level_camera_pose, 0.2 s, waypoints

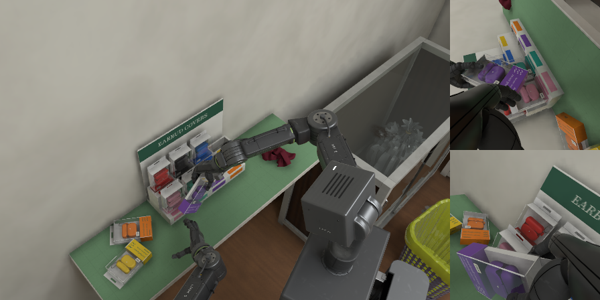R -48 1156 821, -8 97 -22, -87 3 50, 27, tips 13 17 104, 19 57 106, 4 55 105, -11 52 102, -23 55 92. L -111 1208 637, -81 52 26, -32 -2 -95, 81, tips 13 19 99, 17 -98 99, 4 -98 100, -10 -99 97, -24 -96 80. Base. Camera 2207, 2 76 65, 100 -3 0
R488789455492597478413503550027t500500500i500500500m500500500r500500500l500500500 L472802409419552526468498405081t500500500i500500500m500500500r500500500l500500500 B500500500

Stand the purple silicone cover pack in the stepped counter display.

R488789455491597478413503550012t503525493i499487496m500492497r500497499l500501500 L481802412416541535457487411081t501500500m500499500
